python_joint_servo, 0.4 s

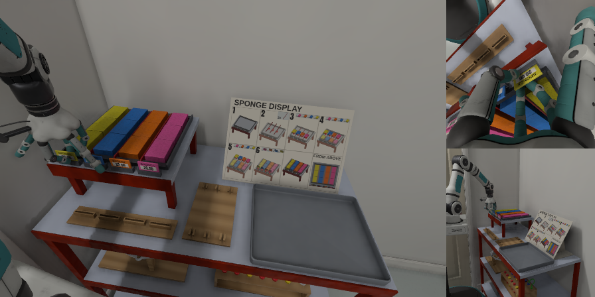R joints -45 14 113 1 46 36, 417 357 194, 8 9 -99, 98 15 10, 18, tips 0 -17 147, 109 -35 133, 10 14 147, -10 14 147, -109 -36 133. Torso joints 653. Base. Camera 99 -156 596, 76 20 -62, 29 -96 5
arm.servo_j([-0.780, 0.242, 1.965, 0.009, 0.806, 0.621])
arm.gripper.move(0.018)
arm.move_thumb(0.000, -0.017, 0.147)
arm.move_index(0.109, -0.035, 0.133)
arm.move_middle(0.010, 0.014, 0.147)
arm.move_ring(-0.010, 0.014, 0.147)
arm.move_little(-0.109, -0.036, 0.133)
torso.move(0.653)
base.move(0.000, 0.000, 0.000)

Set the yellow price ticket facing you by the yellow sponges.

arm.servo_j([-0.780, 0.229, 1.962, 0.009, 0.822, 0.622])
arm.move_thumb(0.000, -0.016, 0.146)
arm.move_index(0.113, -0.036, 0.129)
arm.move_middle(0.011, 0.014, 0.146)
arm.move_little(-0.113, -0.037, 0.129)
